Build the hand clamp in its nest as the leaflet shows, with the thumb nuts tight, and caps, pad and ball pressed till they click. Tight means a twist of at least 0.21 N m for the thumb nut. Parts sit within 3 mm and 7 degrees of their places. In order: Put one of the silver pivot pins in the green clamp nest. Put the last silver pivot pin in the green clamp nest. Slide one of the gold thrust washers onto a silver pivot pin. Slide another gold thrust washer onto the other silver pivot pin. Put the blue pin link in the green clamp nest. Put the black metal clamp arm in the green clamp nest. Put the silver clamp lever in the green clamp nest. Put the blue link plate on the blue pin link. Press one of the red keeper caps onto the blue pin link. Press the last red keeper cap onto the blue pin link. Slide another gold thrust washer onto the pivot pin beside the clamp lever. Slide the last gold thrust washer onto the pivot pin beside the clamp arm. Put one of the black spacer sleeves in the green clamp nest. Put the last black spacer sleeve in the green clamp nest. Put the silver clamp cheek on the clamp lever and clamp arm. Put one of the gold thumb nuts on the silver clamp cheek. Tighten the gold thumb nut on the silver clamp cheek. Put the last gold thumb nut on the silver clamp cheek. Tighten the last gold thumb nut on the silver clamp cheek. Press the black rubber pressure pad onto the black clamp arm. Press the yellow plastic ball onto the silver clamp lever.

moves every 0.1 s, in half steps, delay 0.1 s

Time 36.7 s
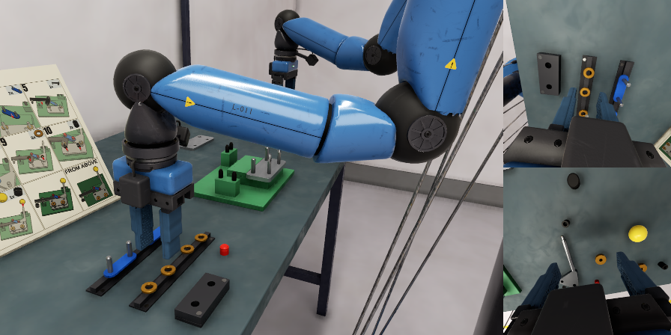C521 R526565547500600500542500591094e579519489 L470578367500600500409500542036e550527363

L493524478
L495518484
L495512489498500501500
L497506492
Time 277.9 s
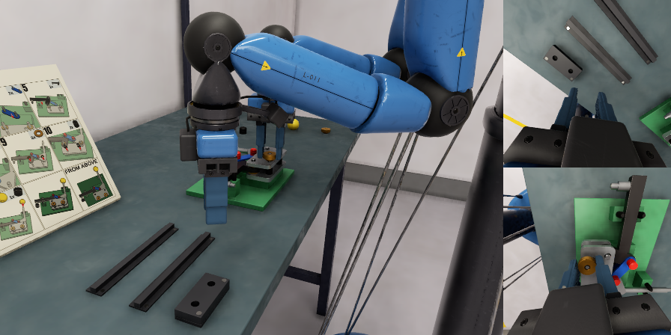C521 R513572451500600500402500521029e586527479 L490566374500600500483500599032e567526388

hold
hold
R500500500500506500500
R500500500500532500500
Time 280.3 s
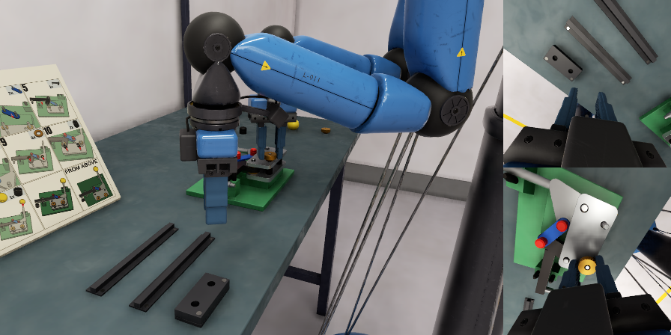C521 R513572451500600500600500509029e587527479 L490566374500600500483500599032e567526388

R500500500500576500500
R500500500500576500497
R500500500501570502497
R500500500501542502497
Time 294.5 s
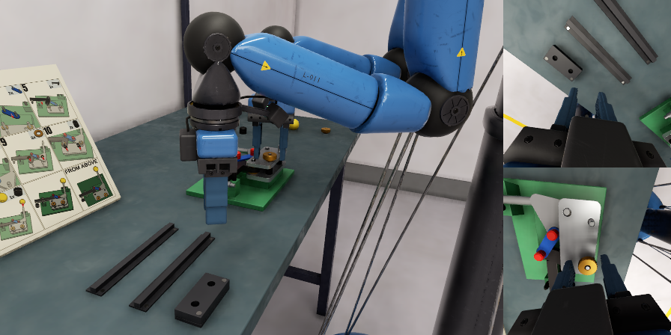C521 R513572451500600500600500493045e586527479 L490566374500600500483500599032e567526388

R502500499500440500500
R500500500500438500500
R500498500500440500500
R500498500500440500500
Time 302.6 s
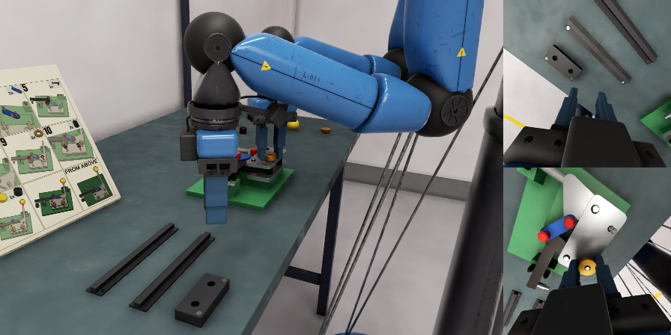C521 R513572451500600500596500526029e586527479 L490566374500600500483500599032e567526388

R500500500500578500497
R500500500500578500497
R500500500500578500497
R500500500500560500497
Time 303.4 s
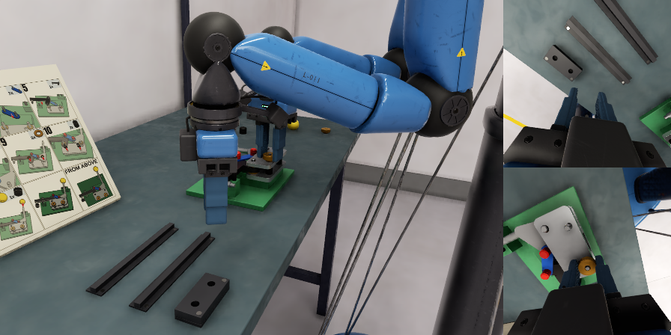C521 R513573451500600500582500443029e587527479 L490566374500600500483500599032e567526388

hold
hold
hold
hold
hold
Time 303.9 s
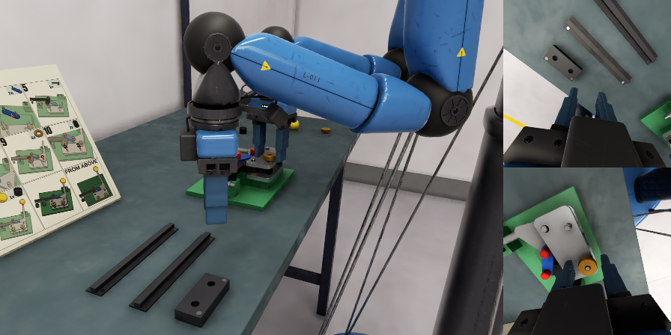C521 R513573451500600500582500443045e586527479 L490566374500600500483500599032e567526388

hold
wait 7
R500498500500486500500
R500498500500462500500
R500500500500444500500
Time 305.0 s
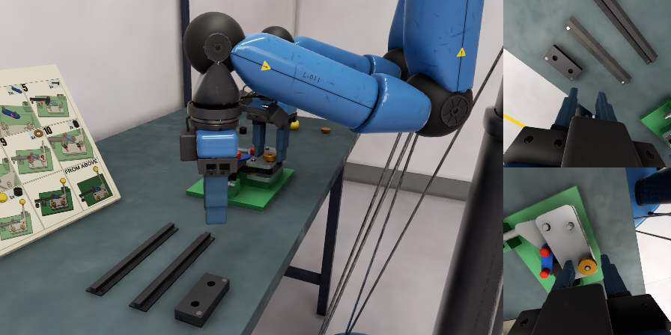C521 R513572451500600500587500450045e586527479 L490566374500600500483500599032e567526388

R500500500500440500500
R500500500500440500500
R500500500500440500500
R502500499500440500500
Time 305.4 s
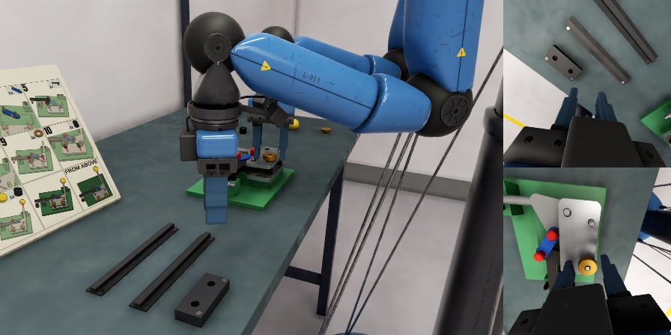C521 R513572451500600500600500493045e586527479 L490566374500600500483500599032e567526388

R502500499500440500500
R500500500500440500500
R500498500500440500500
R500498500500440500500
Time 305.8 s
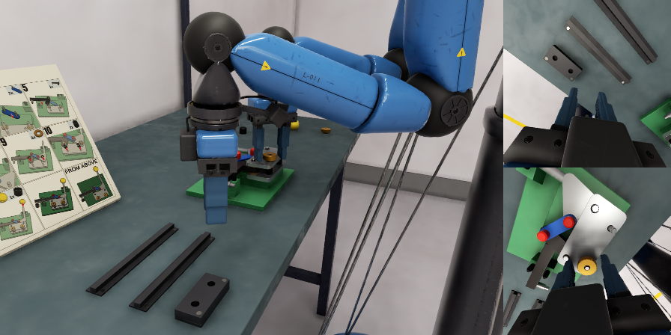C521 R513573451500600500592500539045e587527479 L490566374500600500483500599032e567526388

R500500500500440500500
R500500500500438500500
R500500500500438500500
R500500500500440500500
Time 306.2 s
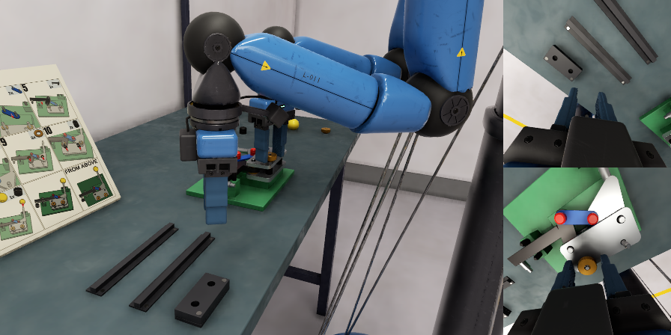C521 R513573451500600500564500576045e587527479 L490566374500600500483500599032e567526388

R500500500502440499500
R500500500502440499500
R500498500500440500500
R500498500500440500500
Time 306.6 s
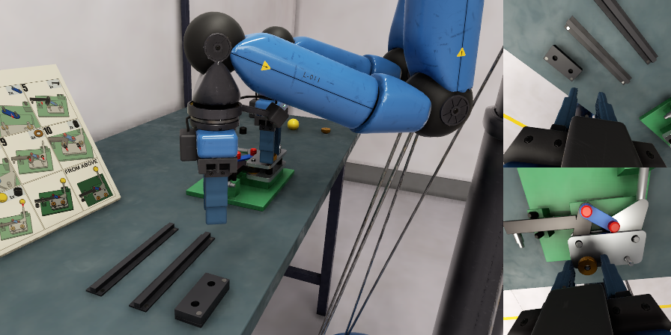C521 R513573451500600501524499597045e587527479 L490566374500600500483500599032e567526388

R500500500500440500500
R500500500500440500500
R500500500500440500500
R498500501500440500500
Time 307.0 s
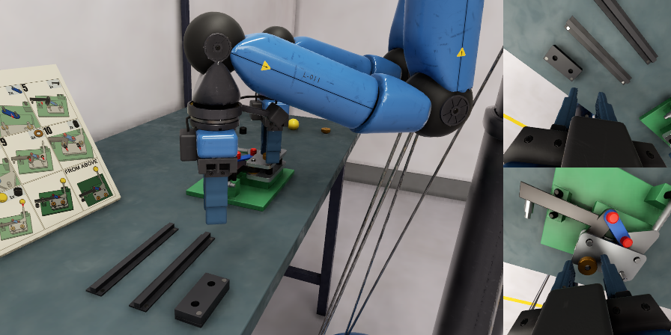C521 R513573451500600501483499599045e587527479 L490566374500600500483500599032e567526388

R500500500500440500500
R500498500500440500500
R500498500502440499500
R500500500502440499500
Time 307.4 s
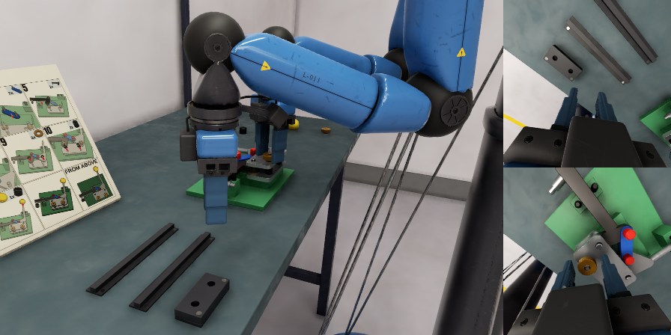C521 R513572451499600500436499577045e587527480 L490566374500600500483500599032e567526388

R500500500500454500500
R501500502500478500500
hold
hold
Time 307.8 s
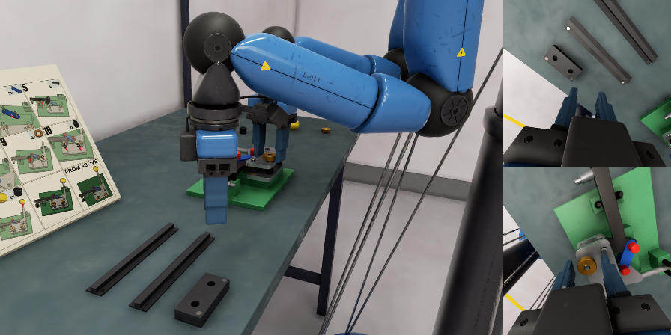C521 R513573451500600501418499557045e587527479 L490566374500600500483500599032e567526388

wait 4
R500500500500500500497
R500500500500500500497
hold
R500498500500500500497
R500498500500500500497
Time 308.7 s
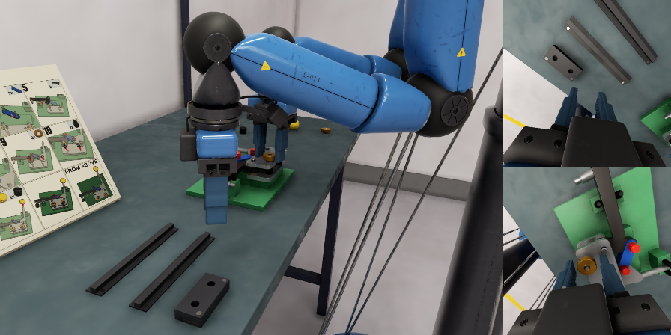C521 R513573451500600501418499557042e587527479 L490566374500600500483500599032e567526388

R500500500500500500497
R500500500500500500497
R502500499500500500497
R502500499500500500497
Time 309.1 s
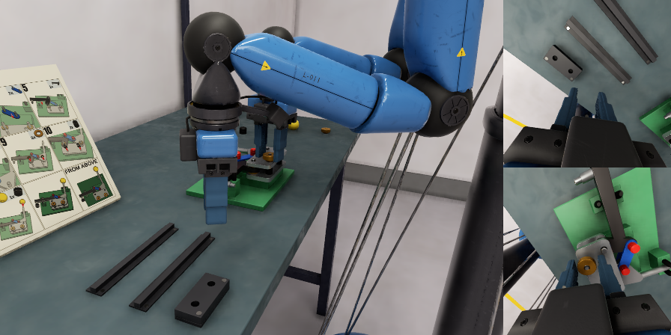C521 R513573451500600501418499557036e587527479 L490566374500600500483500599032e567526388

R500500500500500500497
R500498500500500500497
R500498500500500500497
R500500500500500500497
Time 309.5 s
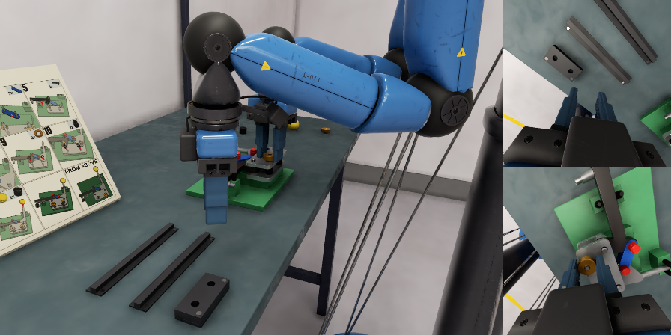C521 R513572451500600501418499557030e587527479 L490566374500600500483500599032e567526388

hold
R500500500500500500497
R500500500500500500497
R500500500500500500497
R500500500500500500497
R500500500500500500497
R500500500500500500497
R500500500500500500497
R500500500500500500497
R500500500500500500497
R500500500500500500497
R500500500500500500497
R500500500500500500497
R500500500500500500497
R500500500498500501497
R500500500500500500497
R500500500500500500500
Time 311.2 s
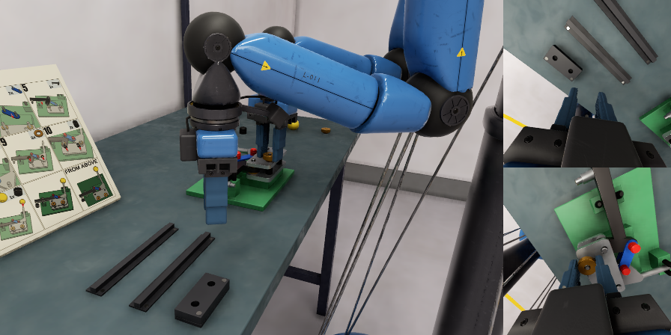C521 R513572451499600500418499557029e587527480 L490566374500600500483500599032e567526388

R500500500500500500497
R500500500500500500497
R500500500500500500497
R500500500500500500497
R500500500500500500497
R500500500500518500497
R500500500500550500497
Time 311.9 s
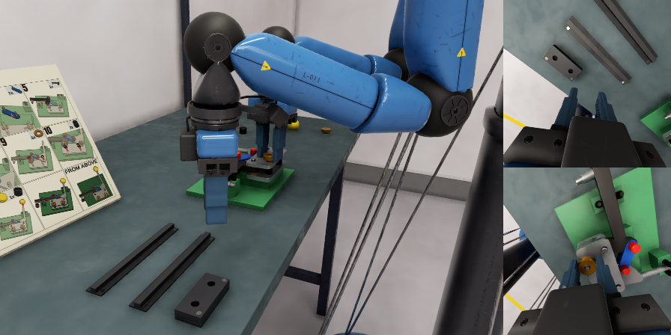C521 R513572451500600501419499559029e587527479 L490566374500600500483500599032e567526388

R500500500500572500497
R500500500500578500497
R500500500500578500497
R500500500500578500497
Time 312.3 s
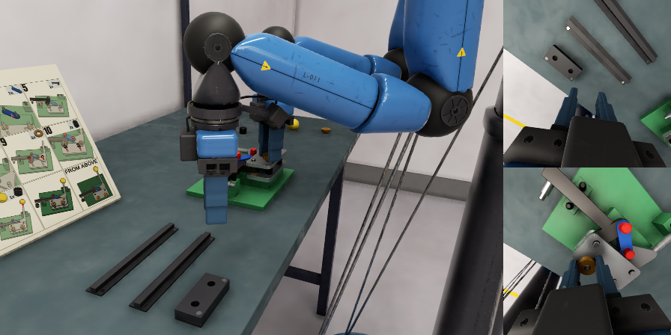C521 R513573451500600501460499592029e587527479 L490566374500600500483500599032e567526388

R500500500500578500497
R500500500500578500497
R500500500500578500497
R500500500500578500497
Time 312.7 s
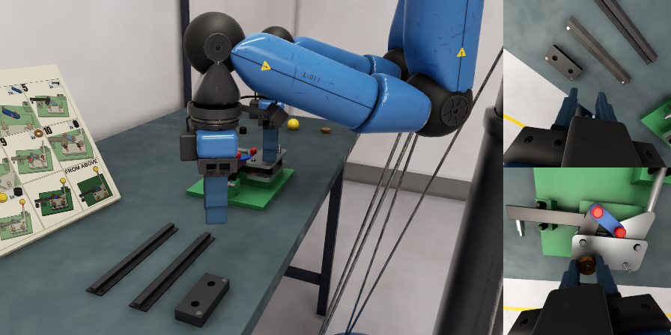C521 R513573451500600501518499598029e586527479 L490566374500600500483500599032e567526388

R498500501500578500497
R498500501501578502497
R500500500501578502500
R500500500500578500500
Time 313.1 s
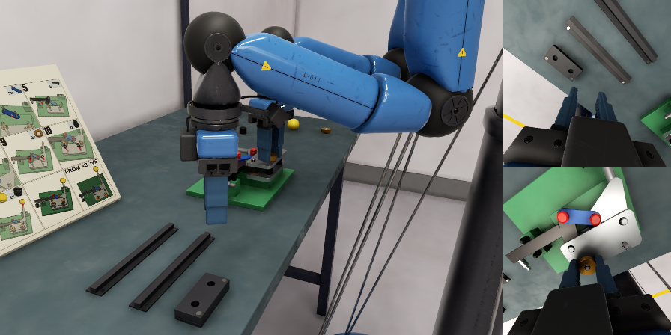C521 R513573451500600501570499571029e586527479 L490566374500600500483500599032e567526388

R500500500500578500497
R500500500500578500497
R500500500500578500497
R500500500501578502497
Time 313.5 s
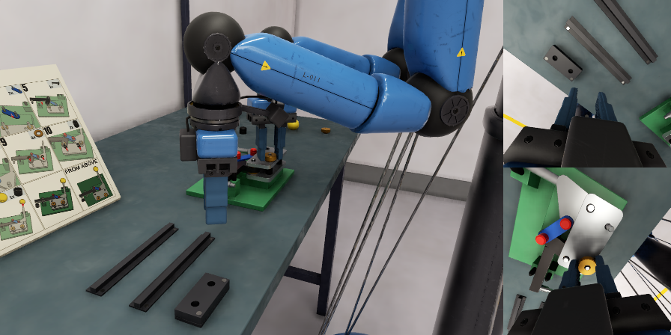C521 R513573451501600500598499519029e586527479 L490566374500600500483500599032e567526388

R500500500501578502497
R500500500498578501500
R500500500498578501497
R500500500500560500497
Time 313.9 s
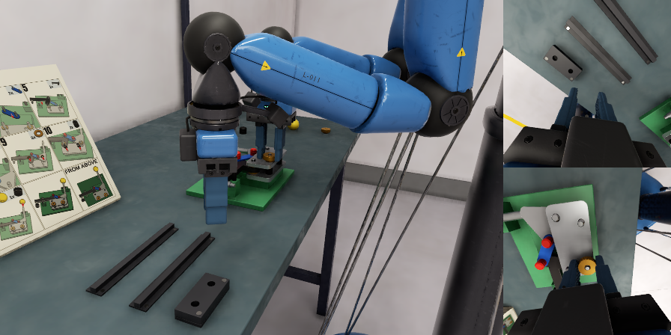C521 R513573451500600500592500460029e586527479 L490566374500600500483500599032e567526388

R500500500500528500497
R500500500500508500497
R500500500500500500497
R500500500500498500497
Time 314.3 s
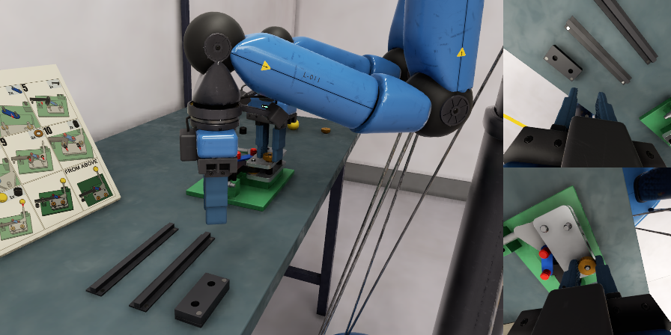C521 R513573451500600500582500442029e586527479 L490566374500600500483500599032e567526388

R500500500500500500497
R500500500500500500516
hold
hold
hold
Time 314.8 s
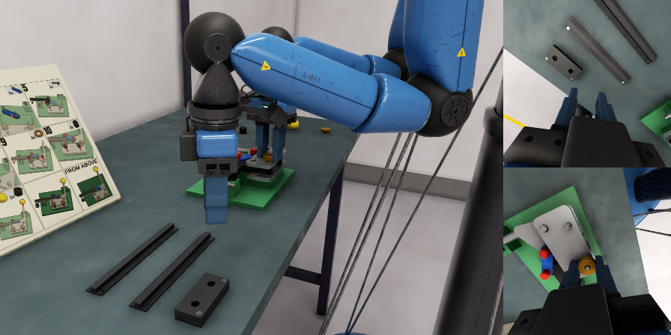C521 R513573451500600500582500443031e586527479 L490566374500600500483500599032e567526388

hold
hold
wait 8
R500500500500486500500
R500500500500462500500
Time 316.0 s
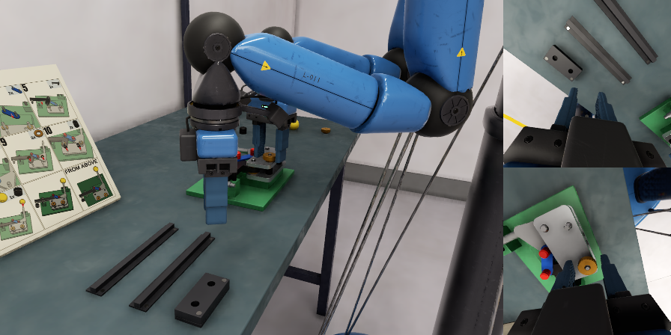C521 R513573451500600500583500444044e586527479 L490566374500600500483500599032e567526388

R500498500500446500500
R500498500500440500500
R500500500500440500500
R500500500500440500500
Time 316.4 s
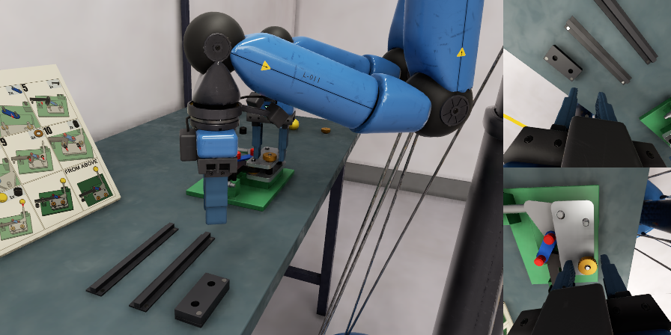C521 R513573451500600500598500482044e586527479 L490566374500600500483500599032e567526388

R503500501500440500500
R503500501500440500500
R500500500500440500500
R500498500500440500500
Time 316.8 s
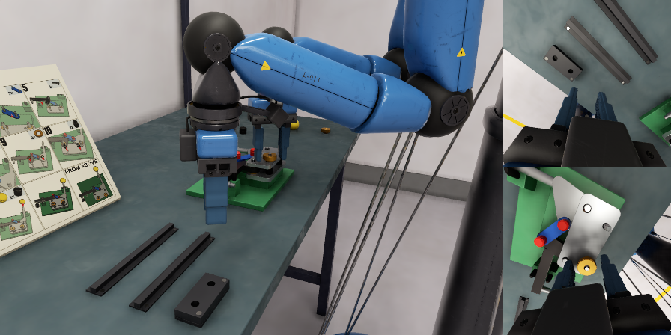C521 R513573451500600500596500528044e587527479 L490566374500600500483500599032e567526388

R500498500500440500500
R500500500500438500500
R500500500500438500500
R500500500500440500500
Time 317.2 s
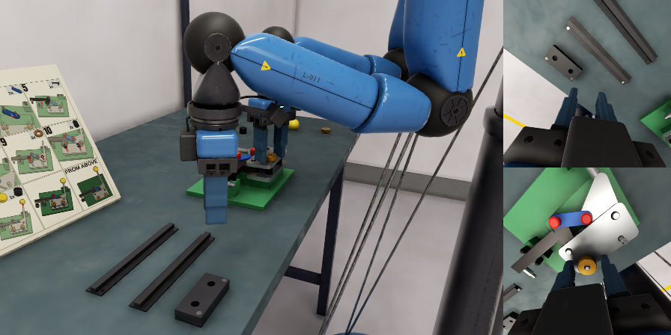C521 R513573451500600500573500568044e587527479 L490566374500600500483500599032e567526388

R500500500502440499500
R500500500502440499500
R500500500500440500500
R500500500500440500500
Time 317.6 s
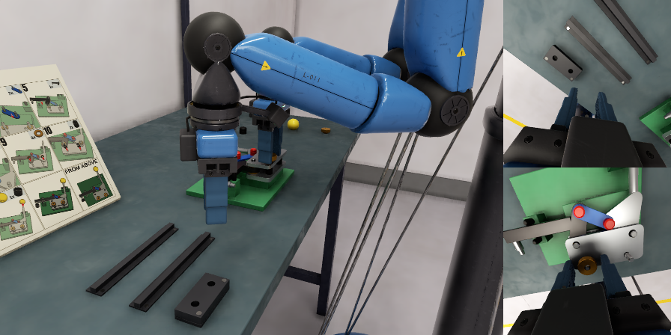C521 R513573451500600501535499594044e586527479 L490566374500600500483500599032e567526388

R500498500500440500500
R500498500500440500500
R501500502500440500500
R500500500500440500500
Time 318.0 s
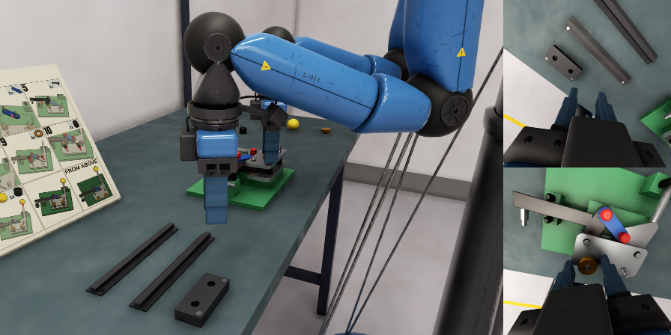C521 R513573451500600501489499599044e587527479 L490566374500600500483500599032e567526388

R500500500500440500500
R500500500500440500500
R500500500500440500500
R500498500500440500500
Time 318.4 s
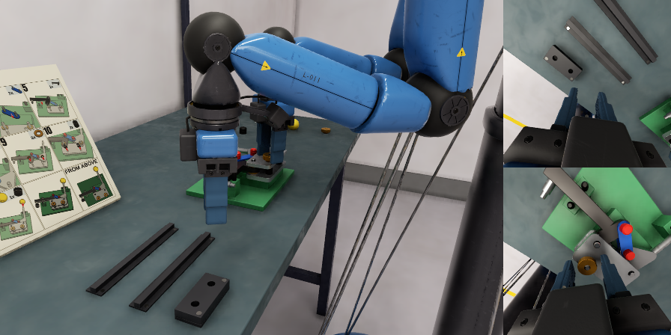C521 R513573451499600501446499584044e587527480 L490566374500600500483500599032e567526388

R500498500502440499500
R500500500502454499500
R499500498500478500500
hold
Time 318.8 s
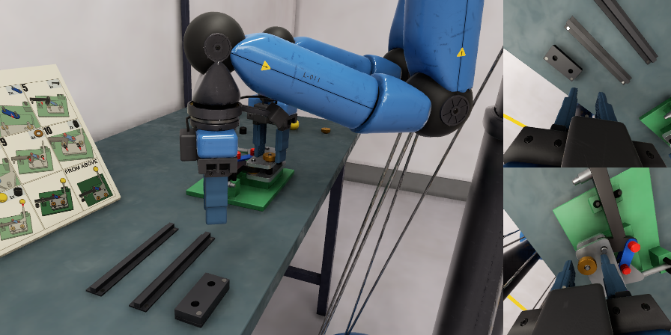C521 R513573451500600501418499558044e587527479 L490566374500600500483500599032e567526388

hold
hold
R501500502
hold
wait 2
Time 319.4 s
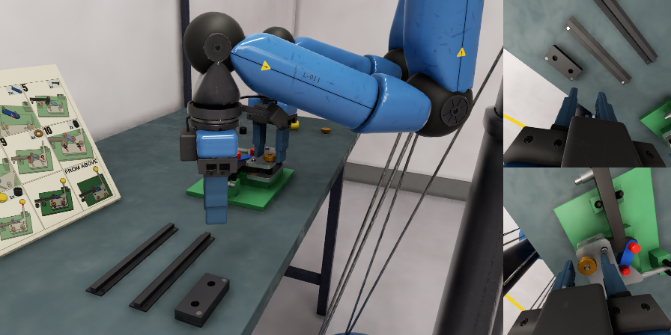C521 R513573451499600501418499557044e587527479 L490566374500600500483500599032e567526388

R500498500500500500497
R500498500500500500497
R500500500
R500500500500500500497
R500500500500500500497
hold
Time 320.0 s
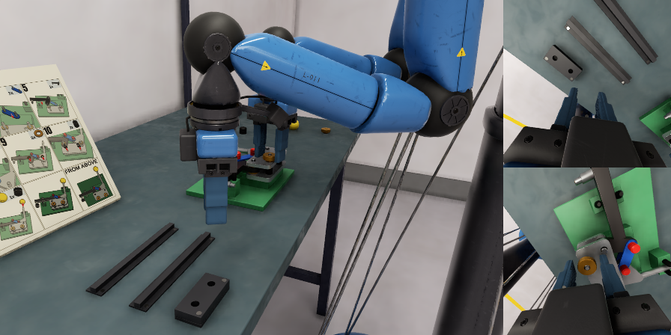C521 R513573451499600501418499557041e587527479 L490566374500600500483500599032e567526388

R500500500500500500497
hold
R500500500500500500497
hold
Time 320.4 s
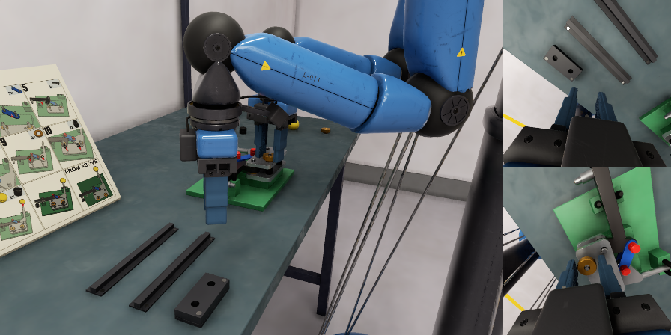C521 R513573451499600501418499557032e587527479 L490566374500600500483500599032e567526388

R500498500500500500497
hold
R500500500500500500497
R500500500
R500500500500500500497
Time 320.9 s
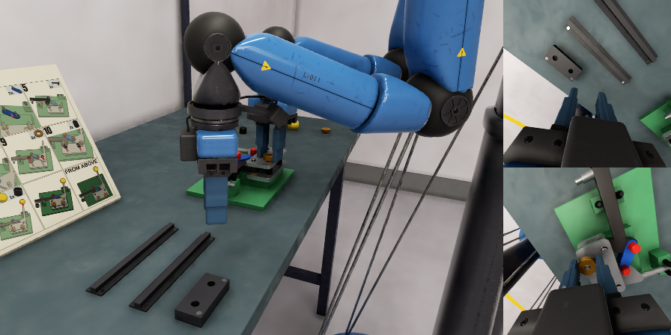C521 R513573451500600501418499557028e587527479 L490566374500600500483500599032e567526388

R500500500500500500497
R500500500500500500497
R500500500500500500497
R500500500500500500497
R500500500500500500497
R500500500500500500497
R500500500500500500497
R500500500500500500497
R500500500500500500497
R500500500500500500497
R500500500500500500497
R500500500500500500497
R500500500500500500497
R500500500500500500497
R500500500500500500497
R500500500500500500497
R500500500500500500497
R500500500500500500497
R500500500500500500497
R500500500500500500497
R500500500500500500497
R500500500500500500497
R500500500500500500497
R500500500500518500497
R500500500500550500497
R500500500500572500497
R500500500500578500497
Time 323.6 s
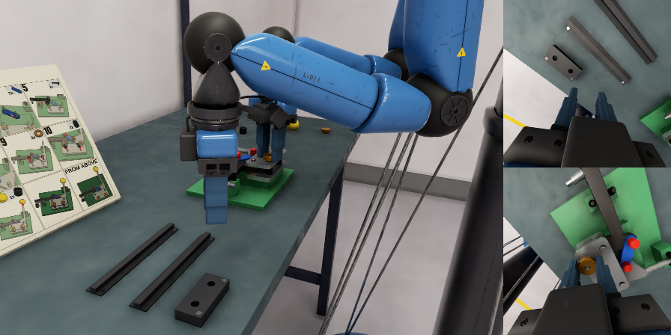C521 R513573451500600501429499571028e587527479 L490566374500600500483500599032e567526388

R500500500500578500497
R500500500500578500497
R500500500500578500497
R500500500500578500497
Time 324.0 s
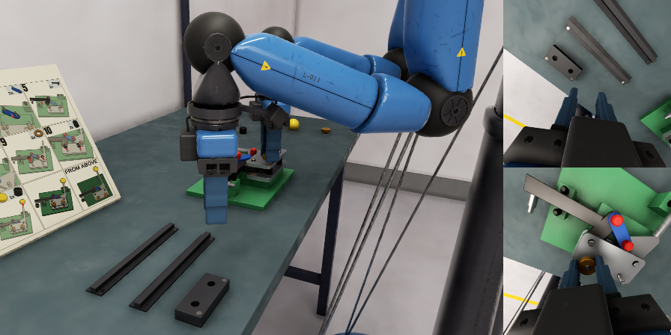C521 R513573451500600501482499598028e586527479 L490566374500600500483500599032e567526388

R500500500500578500497
R500500500501578502497
R500500500501578502497
R500500500500578500500
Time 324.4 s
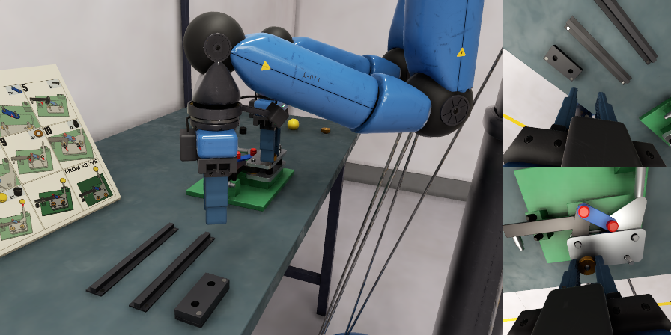C521 R513573451500600501540499592028e586527479 L490566374500600500483500599032e567526388

R500500500500578500497
R500500500500578500497
R500500500500578500497
R500500500500578500497
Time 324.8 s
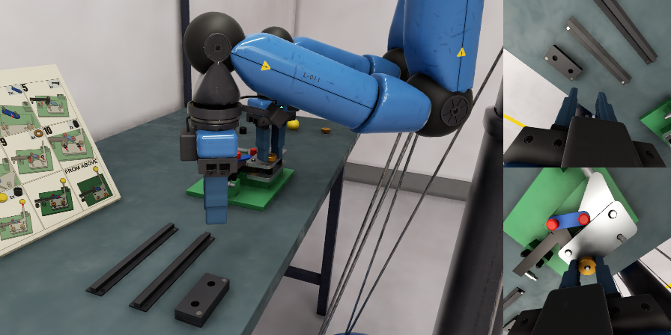C521 R513573451501600501580499559028e586527479 L490566374500600500483500599032e567526388

R500500500500578500497
R500500500500578500497
R500500500500578500497
R500500500500578500497
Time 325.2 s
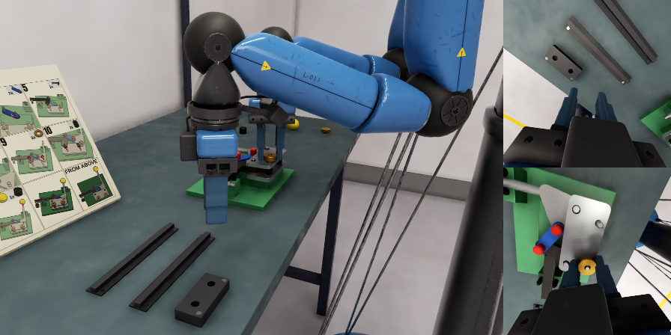C521 R513573451501600500600499496028e586527479 L490566374500600500483500599032e567526388

R500500500501578502497
R500500500501560502497
R500500500500528500500
R500500500500508500497
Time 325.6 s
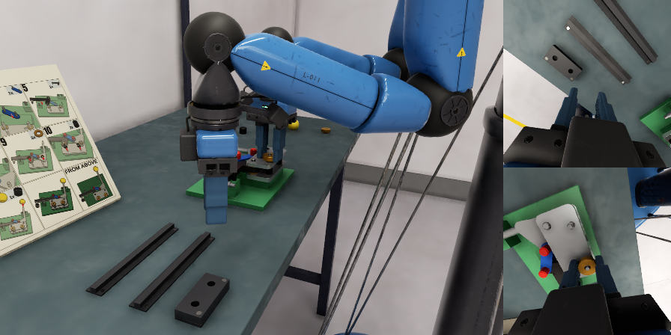C521 R513573451501600500584500445028e586527479 L490566374500600500483500599032e567526388

R500500500500500500497
R500500500500498500497
R500500500500500500497
R500500500500500500517
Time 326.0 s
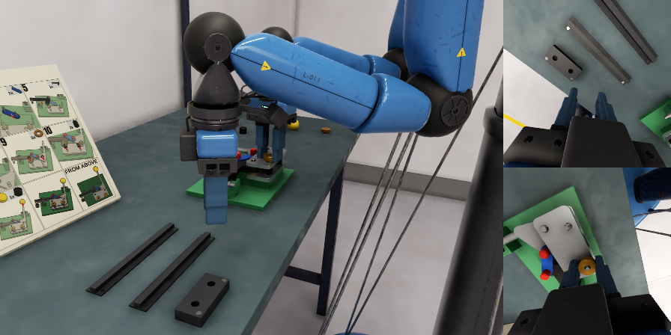C521 R513573451501600500582500443028e586527479 L490566374500600500483500599032e567526388

hold
hold
hold
hold
hold
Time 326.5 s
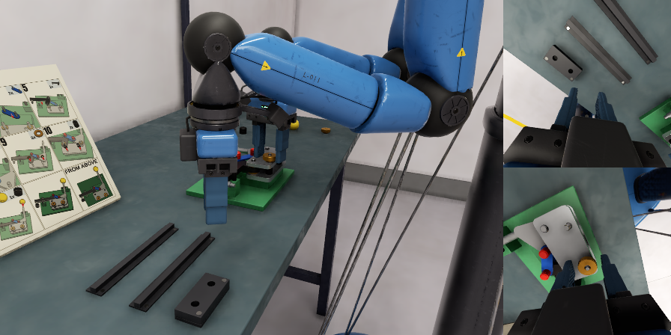C521 R513573451501600500582499443045e586527479 L490566374500600500483500599032e567526388

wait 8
R500500500500486500500
R500500500500462500500
R500498500500446500500
R500498500500440500500
